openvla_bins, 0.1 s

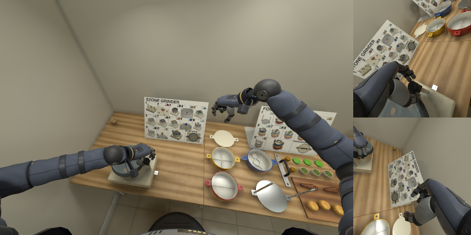R 200 -3 605, 0 66 75, -71 -53 47, 27, tips 14 18 124, 15 75 126, 6 44 74, -10 40 66, -22 39 60. L -151 222 676, 0 67 74, -70 53 -47, 38, tips 15 -20 124, 24 -73 126, 6 -73 125, -10 -40 65, -21 -39 57. Base. Head 0 49. Camera 829, 0 -66 -75

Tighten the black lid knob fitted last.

128 128 128 128 128 128 72 128 128 128 128 128 128 128 128 128 128 128 128 128 128 128 128 128 128 128 122 121 102 128 128 128 128 128 128 128 128 128 128 128 128 128 128 129 128 128 128 128 128
